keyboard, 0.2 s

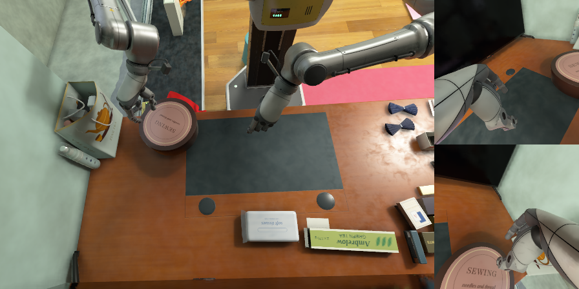R -276 633 358, 6 99 -8, -71 -1 -70, 28, tips 14 20 134, 17 81 135, 7 47 81, -10 44 71. L 73 670 338, -27 96 10, 39 1 92, 37, tips 13 -14 134, 16 -88 135, 7 -47 80, -11 -43 72. Camera 856, -6 93 36, 100 7 0

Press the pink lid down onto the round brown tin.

R> d6 r8 s5 i1 q2 L> d20 r5 s1 l1
